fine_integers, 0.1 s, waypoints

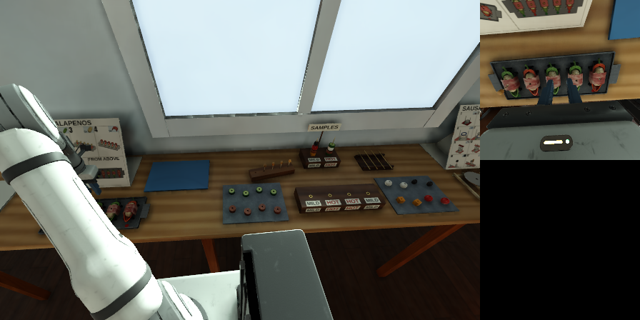R 415 -460 932, 0 0 -100, -100 3 0, 26. Base. Head -96 45. Camera -85 69 1573, -7 -70 -71, -99 10 0
41526,-46050,93224,-21837,22561,-74,2561,0,0,0,-16732,7836

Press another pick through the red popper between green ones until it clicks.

29282,-47807,93224,-21860,22563,-5,2560,76,-1,2,-16603,7843
